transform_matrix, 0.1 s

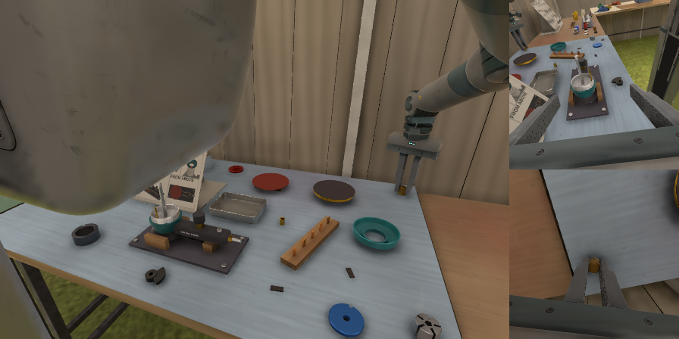R 741 -363 21, 0 0 -100, 34 94 0, 20. L 272 307 129, 0 -91 -41, -100 0 0, 128. Base. Camera -105 -228 431, 83 36 -42, 38 -92 -2
right matrix: -0.939 0.344 0.002 0.741 0.344 0.939 -0.002 -0.363 -0.002 -0.001 -1.000 0.021; gripper: 0.020
left matrix: -0.002 -1.000 0.000 0.272 -0.406 0.001 -0.914 0.307 0.914 -0.002 -0.406 0.129; gripper: 0.128
base: 0.000 0.000 0.000

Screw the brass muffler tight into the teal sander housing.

right matrix: -0.948 0.318 0.000 0.734 0.318 0.948 -0.003 -0.357 -0.001 -0.003 -1.000 0.052; gripper: 0.015
left matrix: -0.002 -1.000 0.000 0.272 -0.407 0.001 -0.914 0.307 0.914 -0.002 -0.407 0.129
